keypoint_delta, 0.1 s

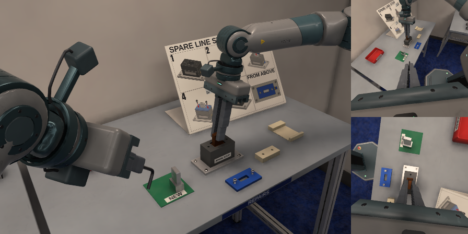R 92 496 765, -15 98 -10, -54 0 84, 12. L -81 302 396, 30 71 64, 91 0 -42, 4. Base. Camera 586, -3 49 87, 100 5 0

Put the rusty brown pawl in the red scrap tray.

R501487500493500511506500491 L500500500496500502504500499 B500500500
